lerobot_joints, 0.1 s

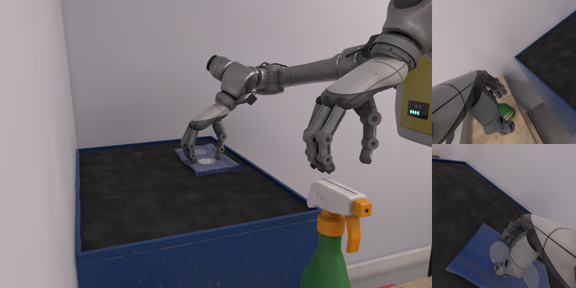R joints 43 69 -33 111 -125 74 -134, 606 -295 28, 2 1 -100, 100 0 2, 54, tips 13 16 134, 25 86 135, 7 86 135, -11 86 131. L joints 81 79 -70 140 63 -79 84, 559 222 164, 0 0 -100, -100 0 0, 62, tips 12 -12 134, 24 -90 136, 7 -90 136, -11 -91 132. Torso joints 738. Camera 912 672 330, -32 -91 -26, -94 33 -2
{"right_j1.pos": 42.7, "right_j2.pos": 69.1, "right_j3.pos": -33.4, "right_j4.pos": 110.9, "right_j5.pos": -124.6, "right_j6.pos": 73.6, "right_j7.pos": -134.1, "right_grip.pos": 52, "right_thumb_x.pos": 12.9, "right_thumb_y.pos": 15.7, "right_thumb_z.pos": 133.9, "right_index_x.pos": 24.7, "right_index_y.pos": 85.6, "right_index_z.pos": 135.1, "right_middle_x.pos": 6.5, "right_middle_y.pos": 85.7, "right_middle_z.pos": 135.4, "right_ring_x.pos": -11.1, "right_ring_y.pos": 86.3, "right_ring_z.pos": 131.2, "left_j1.pos": 81.1, "left_j2.pos": 78.7, "left_j3.pos": -69.8, "left_j4.pos": 140.1, "left_j5.pos": 63.0, "left_j6.pos": -78.5, "left_j7.pos": 84.2, "left_grip.pos": 60, "left_thumb_x.pos": 12.2, "left_thumb_y.pos": -11.7, "left_thumb_z.pos": 133.8, "left_index_x.pos": 24.3, "left_index_y.pos": -89.7, "left_index_z.pos": 135.7, "left_middle_x.pos": 6.6, "left_middle_y.pos": -89.8, "left_middle_z.pos": 135.6, "left_ring_x.pos": -11.5, "left_ring_y.pos": -90.9, "left_ring_z.pos": 131.5, "t1.pos": 737.6}

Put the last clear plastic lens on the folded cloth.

{"right_j1.pos": 43.8, "right_j2.pos": 69.6, "right_j3.pos": -33.0, "right_j4.pos": 111.0, "right_j5.pos": -123.4, "right_j6.pos": 74.5, "right_j7.pos": -134.3, "right_grip.pos": 52, "right_thumb_x.pos": 13.1, "right_thumb_y.pos": 15.9, "right_thumb_z.pos": 133.8, "right_index_x.pos": 24.7, "right_index_y.pos": 85.7, "right_index_z.pos": 135.1, "right_middle_x.pos": 6.5, "right_middle_y.pos": 85.8, "right_middle_z.pos": 135.4, "right_ring_x.pos": -11.1, "right_ring_y.pos": 86.5, "right_ring_z.pos": 131.3, "left_j1.pos": 81.0, "left_j2.pos": 78.7, "left_j3.pos": -69.8, "left_j4.pos": 140.1, "left_j5.pos": 63.0, "left_j6.pos": -78.5, "left_j7.pos": 84.2, "left_grip.pos": 60, "left_thumb_x.pos": 12.2, "left_thumb_y.pos": -11.6, "left_thumb_z.pos": 133.8, "left_index_x.pos": 24.4, "left_index_y.pos": -89.5, "left_index_z.pos": 135.7, "left_middle_x.pos": 6.6, "left_middle_y.pos": -89.8, "left_middle_z.pos": 135.6, "left_ring_x.pos": -11.5, "left_ring_y.pos": -91.0, "left_ring_z.pos": 131.5, "t1.pos": 737.7}
